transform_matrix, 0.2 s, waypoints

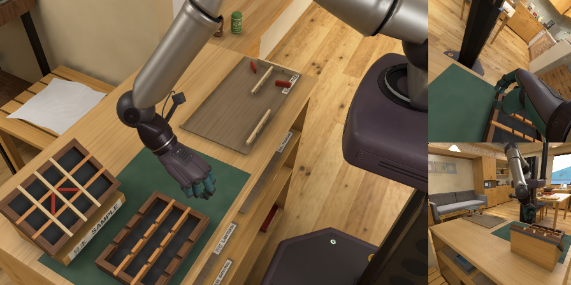R 409 224 79, -5 -4 -100, -100 7 5, 22, tips 15 28 124, 24 65 126, 7 65 125, -10 40 66, -21 39 60. Base. Camera 120 689 810, 32 -61 -73, -88 -47 0
matrix: -0.067 -0.996 -0.055 0.409 -0.997 0.070 -0.039 0.224 0.042 0.052 -0.998 0.079; gripper: 0.022; thumb: 0.015 0.028 0.124; index: 0.024 0.065 0.126; middle: 0.007 0.065 0.125; ring: -0.010 0.040 0.066; little: -0.021 0.039 0.060
base: 0.000 0.000 0.000

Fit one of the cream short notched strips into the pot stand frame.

matrix: -0.084 -0.993 -0.080 0.403 -0.994 0.089 -0.060 0.152 0.067 0.074 -0.995 0.079; gripper: 0.023; middle: 0.007 0.063 0.125
